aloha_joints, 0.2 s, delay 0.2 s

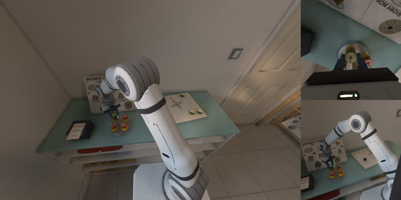R joints -41 31 98 0 51 9, 476 360 100, 0 0 -100, 53 -85 0, 37. Torso joints 455. Base. Camera 6 143 671, 72 -6 -69, -9 -100 0
[-0.712, 0.545, 1.709, 0.003, 0.886, 0.151, 0.33, 0.455, 0.000, 0.000, 0.000]

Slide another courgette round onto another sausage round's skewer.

[-0.712, 0.541, 1.707, 0.004, 0.893, 0.150, 0.46, 0.455, 0.000, 0.000, 0.000]
